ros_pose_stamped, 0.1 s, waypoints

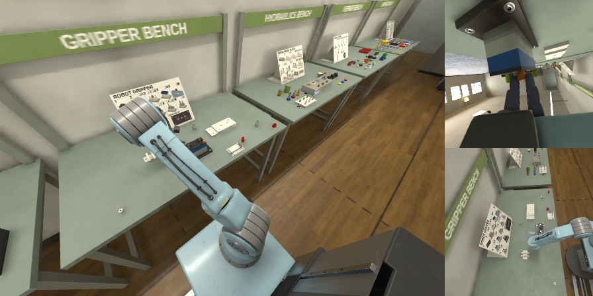R 567 -48 102, -20 -76 -62, 97 -26 0, 10. Base. Camera 2 135 666, 54 -42 -73, -62 -78 0
pose: {position: {x: 0.5673, y: -0.0478, z: 0.1017}, orientation: {x: 0.715, y: 0.546, z: -0.346, w: 0.268}}
gripper: {position: 0.0101}
base: {forward: 0.0000, left: 0.0000, turn_left: 0.000}

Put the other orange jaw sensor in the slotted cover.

pose: {position: {x: 0.5675, y: -0.0480, z: 0.1020}, orientation: {x: 0.713, y: 0.546, z: -0.349, w: 0.268}}
gripper: {position: 0.0001}
base: {forward: 0.0000, left: 0.0001, turn_left: 0.000}
